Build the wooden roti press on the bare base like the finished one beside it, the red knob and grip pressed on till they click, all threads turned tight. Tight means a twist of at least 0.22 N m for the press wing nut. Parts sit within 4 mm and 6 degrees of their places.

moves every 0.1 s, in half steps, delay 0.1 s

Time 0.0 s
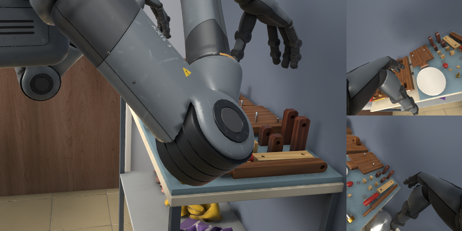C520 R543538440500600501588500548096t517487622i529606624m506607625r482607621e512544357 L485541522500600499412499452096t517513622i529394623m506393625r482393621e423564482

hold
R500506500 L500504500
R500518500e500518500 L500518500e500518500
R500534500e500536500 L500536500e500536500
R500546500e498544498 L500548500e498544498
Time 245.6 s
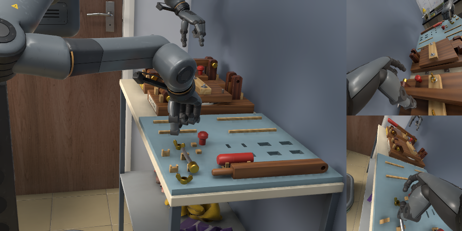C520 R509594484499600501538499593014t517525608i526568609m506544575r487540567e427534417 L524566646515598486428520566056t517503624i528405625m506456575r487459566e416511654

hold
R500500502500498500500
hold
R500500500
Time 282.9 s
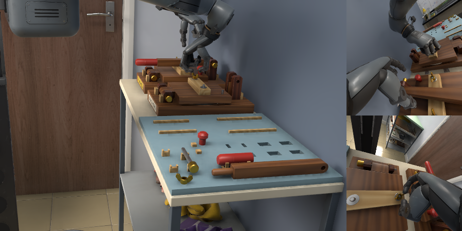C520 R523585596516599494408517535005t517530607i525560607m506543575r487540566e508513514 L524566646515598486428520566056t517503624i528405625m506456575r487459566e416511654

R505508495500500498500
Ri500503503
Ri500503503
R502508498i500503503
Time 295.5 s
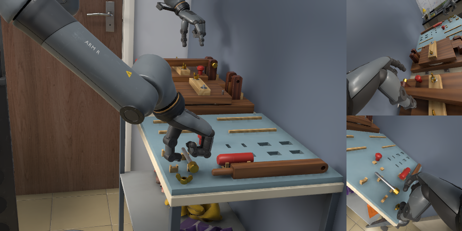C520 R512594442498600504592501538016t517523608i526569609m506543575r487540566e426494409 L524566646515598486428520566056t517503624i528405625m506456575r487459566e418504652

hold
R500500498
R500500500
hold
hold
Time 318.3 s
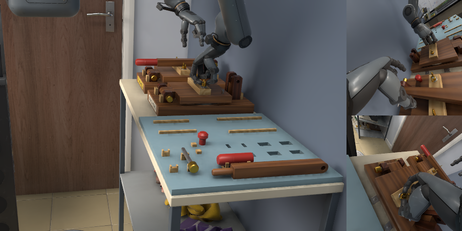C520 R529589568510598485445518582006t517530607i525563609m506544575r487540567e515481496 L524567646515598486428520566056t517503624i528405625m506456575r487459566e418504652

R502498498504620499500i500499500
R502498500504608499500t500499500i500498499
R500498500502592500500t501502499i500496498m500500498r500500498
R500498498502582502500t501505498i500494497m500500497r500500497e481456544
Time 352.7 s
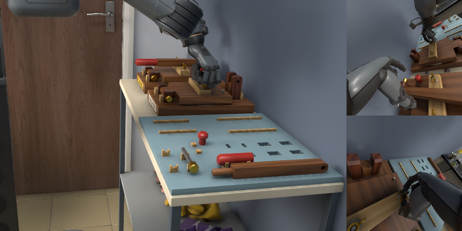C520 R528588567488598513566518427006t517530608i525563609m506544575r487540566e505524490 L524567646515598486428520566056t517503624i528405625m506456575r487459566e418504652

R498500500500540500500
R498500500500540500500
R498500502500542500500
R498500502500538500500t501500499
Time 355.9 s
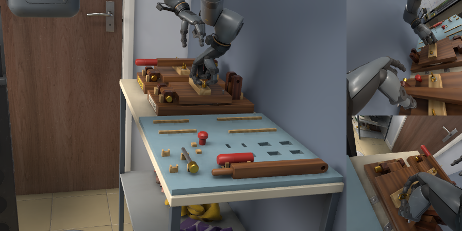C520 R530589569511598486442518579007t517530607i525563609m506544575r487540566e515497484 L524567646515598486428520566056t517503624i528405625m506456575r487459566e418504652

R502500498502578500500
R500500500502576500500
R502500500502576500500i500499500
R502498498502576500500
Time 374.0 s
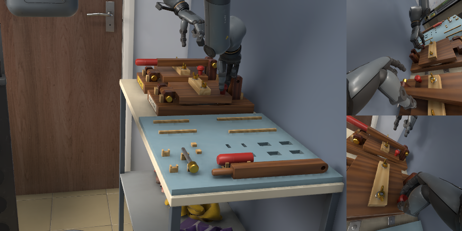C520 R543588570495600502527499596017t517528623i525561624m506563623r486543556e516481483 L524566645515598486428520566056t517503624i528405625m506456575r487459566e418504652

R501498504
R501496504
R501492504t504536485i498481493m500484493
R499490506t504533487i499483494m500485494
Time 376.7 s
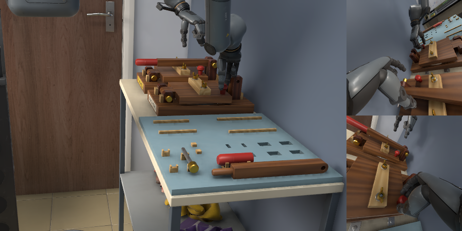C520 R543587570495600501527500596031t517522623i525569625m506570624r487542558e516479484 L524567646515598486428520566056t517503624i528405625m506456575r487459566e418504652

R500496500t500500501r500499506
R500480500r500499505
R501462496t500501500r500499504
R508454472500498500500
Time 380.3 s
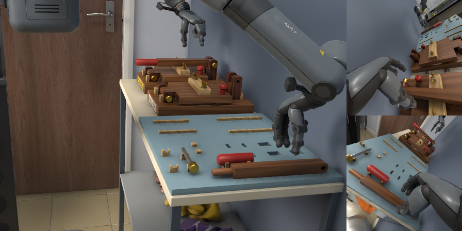C520 R569591458500599486476514596038t517519624i526574625m506574624r487540566e504496444 L524566646515598486428520566056t517503624i528405625m506456575r487459566e416509653

R500518500e502520500 L498502498
R500510500
R500502500 L500500500
hold
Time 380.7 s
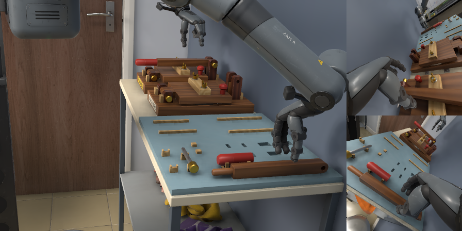C520 R569595458500599486476514596038t517519624i526574625m506574624r487540566e504501444 L524566646515598486428520566056t517503624i528405625m506456575r487459566e415511654

hold
R500502500 L500500500
R500514500
R498526500
R498530500
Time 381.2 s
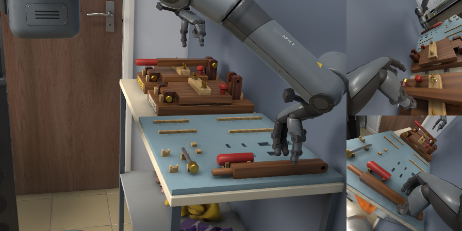C520 R569597458500599486476514596038t517519624i526574625m506574624r487540566e504502445 L524566646515598486428520566056t517503624i528405625m506456575r487459566e416511654

R500528498t500503500i500497500m500498500
R500522500t500505500i500495500m500496500
R500514500t500505500m500496500
Rt500505500i500495500m500496500
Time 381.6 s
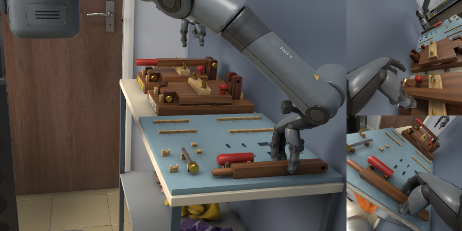C520 R569602458500599486476514596032t517522624i526571625m506572624r487540566e505506446 L524566646515598486428520566056t517503624i528405625m506456575r487459566e416511654

Rt500504500i500495500m500496500
R500500500t500504500i500495500m500496500
Rt500504500i500499500m500496500
Rt500499500m500496500
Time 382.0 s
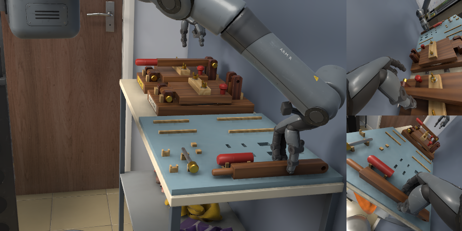C520 R569602458500599486476514596024t517526624i525567625m506567624r487540566e505507446 L524566646515598486428520566056t517503624i528405625m506456575r487459566e416511654

Rt500506498i500496499m500498499
Rt502521494i499488497m500492497r500500498
Rt504535486i499482494m500486493r500500497
Rt505537483i498481493m500483492
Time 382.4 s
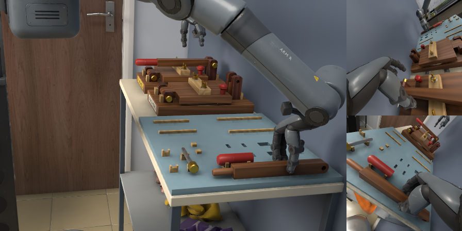C520 R569602458500599486476514596021t517528623i525565625m506566624r487541565e505507446 L524566646515598486428520566056t517503624i528405625m506456575r487459566e416511654

Rt505536484i498480493r500500497
Rr500500497
hold
R500498500r500500497
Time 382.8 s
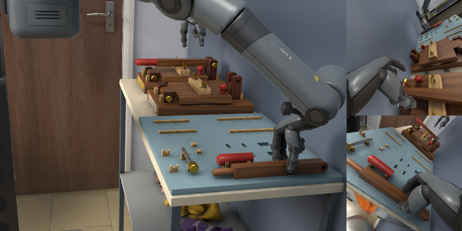C520 R569602458500599486476514596020t516529623i525565625m506566624r487541562e505507446 L524566646515598486428520566056t517503624i528405625m506456575r487459566e416511654

R500482500
R498460502
R495434509m500482492r500501498
R491422522502500500500
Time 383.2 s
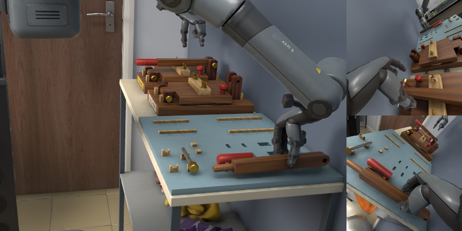C520 R569597458500599486476514596020t516529623i525566625m506566624r487541559e504504445 L525567646515598486428520566056t517503624i528405625m506456575r487459566e416511654

R483434557504500501500
R475456593505500503500r500501498
R469472610505500503500
R468478615507500503500e499470506
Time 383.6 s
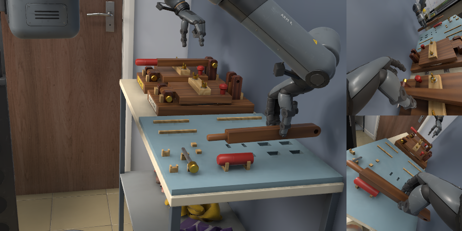C520 R565584473500599488475511596020t516529623i525566625m506566624r487542557e501492441 L524566646515598486428520566056t517503624i528405625m506456575r487459566e416511654

R466480615507500503500
R466482615507500503500
R466482615507500503500
R468482615
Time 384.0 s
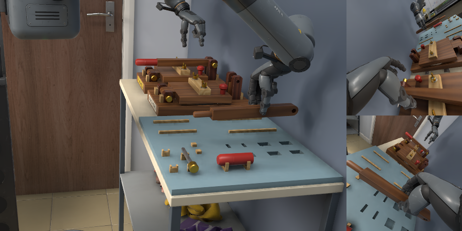C520 R558580498498600492475507597020t516529623i525566625m506566624r486542556e502487443 L524566646515598486428520566056t517503624i528405625m506456575r487459566e416511654

R468482615506500501500
R466482615507500503500e520490537
R466482613507500503500
R468482615506500501500
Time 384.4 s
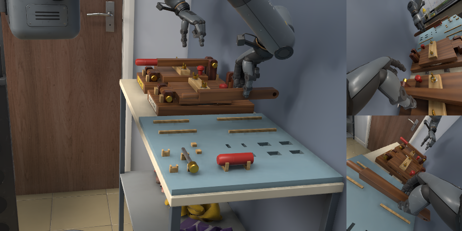C520 R551577523497600496475503597020t516529623i525566625m506566624r486542556e505485450 L524567646515598486428520566056t517503624i528405625m506456575r487459566e416511654

R468482615506500501500
R466482615506498501500
R466482615507500503500
R466480615507500503500
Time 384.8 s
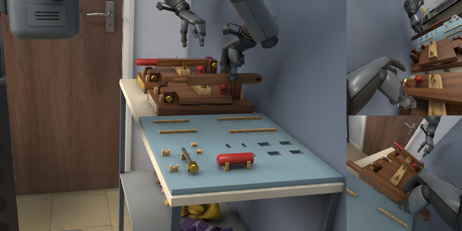C520 R544573548496600500475499597020t516529623i525566625m506566624r486542556e510485460 L524566646515598486428520566056t517503624i528405625m506456575r487459566e416511654

R468480613506500501500
R467484611506500501500
R468490604506500501500e509500569
R474498589
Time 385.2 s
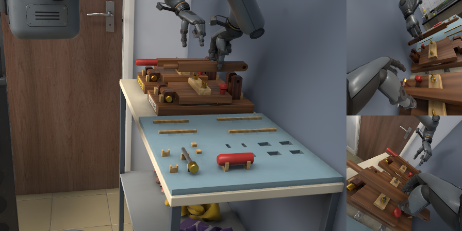C520 R537570573494600504475495597020t516529623i525566625m506566624r486542556e514485475 L524567646515598486428520566056t517503624i528405625m506456575r487459566e416511654

R484516553504500499500
R493530519
R500524500
hold
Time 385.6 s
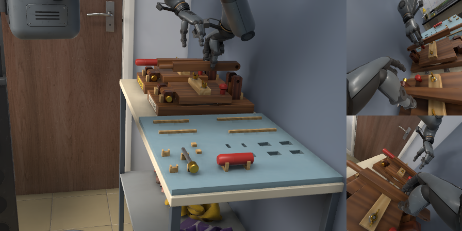C520 R534574583494600505475493597020t516529623i525566625m506566624r486542556e515488485 L524567646515598486428520566056t517503624i528405625m506456575r487459566e416511654

R500500498
Rt506535485i498479492r500501500
hold
hold
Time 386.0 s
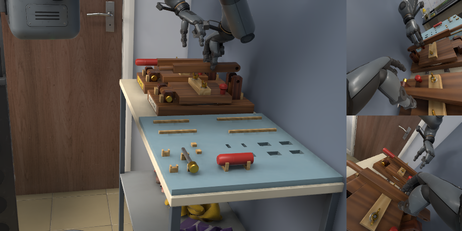C520 R534574583494600506475493597020t517529623i525565625m506566624r486543556e516489485 L524567646515598486428520566056t517503624i528405625m506456575r487459566e416511654

hold
hold
R498500500500500502500
R500504498505500505500
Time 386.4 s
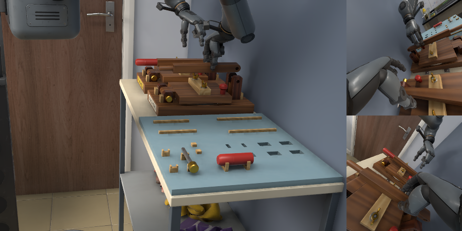C520 R534574582494600506475493597020t517529623i525566625m506566624r486543556e516489485 L524566646515598486428520566056t517503624i528405625m506456575r487459566e416511654

R502508498509500507500
R502510498
R501510496
R501506494
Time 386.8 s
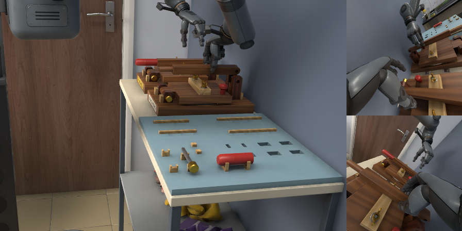C520 R534576582491599510475488596020t517529623i525566625m506566624r486543556e516493483 L524567646515598486428520566056t517503624i528405625m506456575r487459566e416511654

R501502494
R499504496
R500506500496500499500
R498508502491500497500
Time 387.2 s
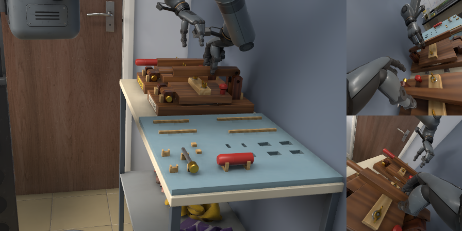C520 R534578581491599510475488596020t517529623i525565625m506566624r486543556e516494482 L524566646515598486428520566056t517503624i528405625m506456575r487459566e416511654

R499506504489500498500
R497506507489500498500
R499504506489500498500
R499506504489500498500
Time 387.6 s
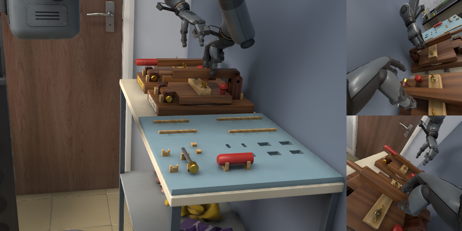C520 R534579582493600502475496597020t517529623i525566625m506566624r486543556e516492486 L524567646515598486428520566056t517503624i528405625m506456575r487459566e416511654

R498506502489500496500
R497508505487500496500
R499508504489500498500
R498508502494500499500
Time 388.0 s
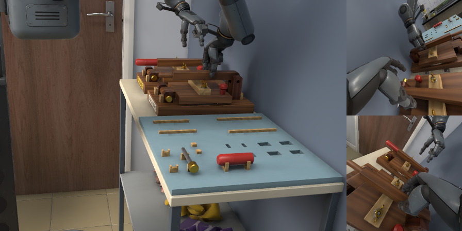C520 R533581583495600493475505597020t517529623i525566625m506566624r486543556e515489492 L524566646515598486428520566056t517503624i528405625m506456575r487459566e416511654

R500508500496500499500
R500508500
R500510500
R500510500
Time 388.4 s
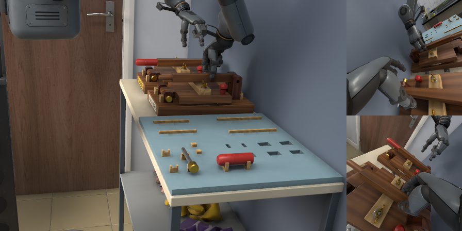C520 R533583583496599491475508596020t517529623i525566625m506566624r486543556e515489495 L524566646515598486428520566056t517503624i528405625m506456575r487459566e416511654

R500508500498500500500
hold
R498502498
hold
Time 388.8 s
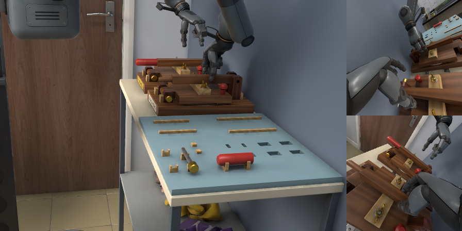C520 R534585583496599490475509596020t517529623i525566625m506565624r486543556e515490496 L524566646515598486428520566056t517503624i528405625m506456575r487459566e416511654

hold
Rt504527490i499483494m500487494
R500500500t501509498i500494499m500495499
Rt500499500i500501500m500501500
Rt500499500
Rt500499500i500502500m500502500
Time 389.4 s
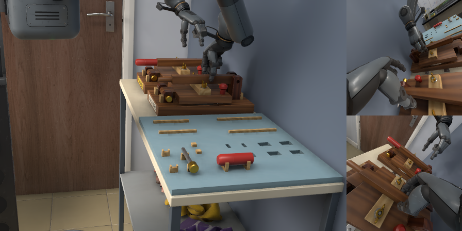C520 R533585583496599490475509596023t517527623i525567625m506567624r486543556e515490496 L524567646515598486428520566056t517503624i528405625m506456575r487459566e416511654

Rt500499500i500502500m500502500
Rt500494500i501506500m500506500r500499502
Rt500493500m500506500r500499505
Rt500495500i500503500m500504500r500499505
R500498500t500499500m500501500r500499505
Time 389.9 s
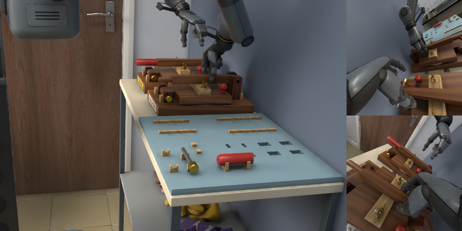C520 R533585583496599490475509596033t517522624i526572625m506572624r487542558e515490496 L524567646515598486428520566056t517503624i528405625m506456575r487459566e416511654

R500486500m500499500r500499505
R500474500r500499504
R500468500r500499504
R500470498
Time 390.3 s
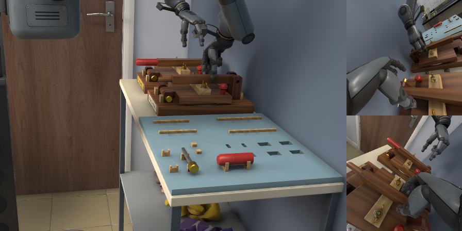C520 R533582583496599490475509596035t517521624i526573625m506573624r487541565e515488495 L524567646515598486428520566056t517503624i528405625m506456575r487459566e416511654

R500480498
hold
hold
hold
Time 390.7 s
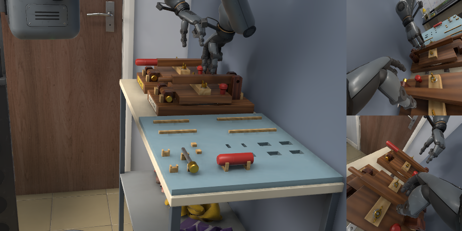C520 R533578582496599490475509596035t517521624i526573625m506572624r487540567e514485494 L524566646515598486428520566056t517503624i528405625m506456575r487459566e416511654

R500498500 L500500500
R500492500e500492502 L500502500e502496500
R500484500e500484502 Le502492498
R498476500e500476502 Le504488497
R498472500e500472502 Le504484497
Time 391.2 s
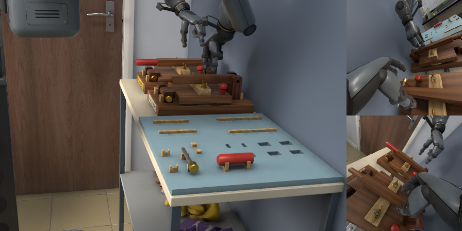C520 R534576583496599490475509596035t517521624i526573625m506572624r487540567e514483494 L524567646515598486428520566056t517503624i528405625m506456575r487459566e416510653

R500466500e500468502 Le503482495
R500462500e500464500 Le505478495
R500460500e500462500 Le505478495
R500462498e500462500 L500500500e505480495
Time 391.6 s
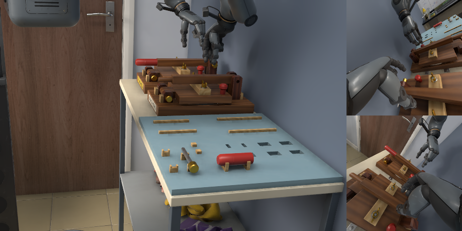C520 R534569583496599490475509596035t517521624i526573625m506572624r487540567e514476495 L524567646515598486428520566056t517503624i528405625m506456575r487459566e417506653

R500464500e500464500 Le505482493
R500468500e500466502 Le507480493
R500472500e500472502 Le505482495
R500480498e500480500 L500498500e503488495
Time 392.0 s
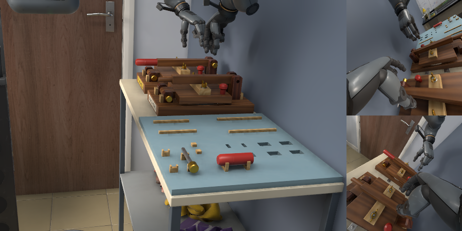C520 R534561583496599490475509596035t517521624i526573625m506572624r487540567e514468495 L524567646515598486428520566056t517503624i528405625m506456575r487459566e418502651

R498486500 Le502494498
hold
hold
hold
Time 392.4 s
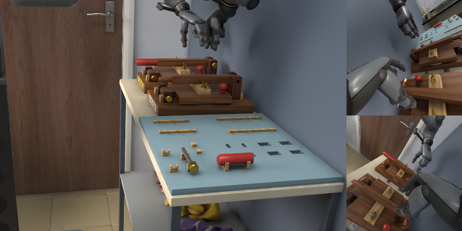C520 R533558583496599490475509596035t517521624i526573625m506572624r487540567e514465495 L524567646515598486428520566056t517503624i528405625m506456575r487459566e419500651

R501500496i500498499
R499506480500508500500t500505500i499494499m500496500
R493512459502516500500
R489518431504524497500i500496500m500496500
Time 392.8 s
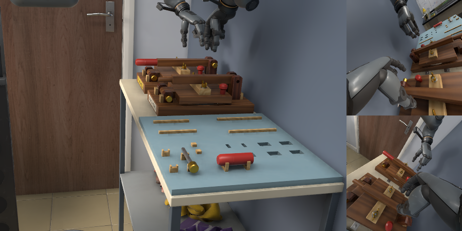C520 R533559580495599490479509597030t517523624i526569624m506571624r487540567e514465493 L524567646515598486428520566056t517503624i528405625m506456575r487459566e419500651

R487524409504532497500t500503499i500500501
R484530391505540495500t501514496i500494499m500493498r500500498
R481536382505544495500t500501500i500499500m500499500r500500499
R479536380506544497500t501512497i499493498m500494498r500500498
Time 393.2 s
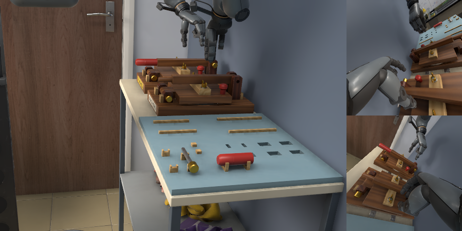C520 R530564560497600494505506600016t517532622i525565624m506565623r487540566e513460475 L524566646515598486428520566056t517503624i528405625m506456575r487459566e419500651

R481536380506544497500t499494502i500502501m500502501r500500501
R480536378503544495500
R478538378503544495500
R479538380503544495500
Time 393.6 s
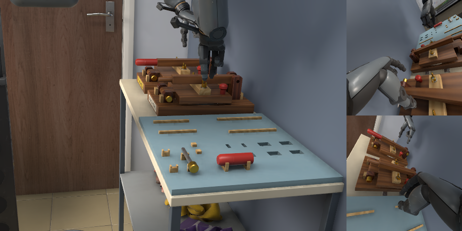C520 R525572534499600499538501593019t517529623i525565625m506566624r487540566e506459454 L524566646515598486428520566056t517503624i528405625m506456575r487459566e419500651

R479538380504542497500e432540393
R479536382506542497500e415548390
R479536380503544495500e415534410
R479534380503544495500e428516441
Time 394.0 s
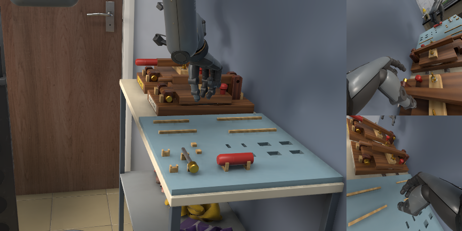C520 R521579509502600503566497575022t516528623i525566625m506566624r487540567e492467432 L524566646515598486428520566056t517503624i528405625m506456575r487459566e419500651

R479536380505544495500
R481536380505544495500
R481536382505542495500
R480534390503540495500
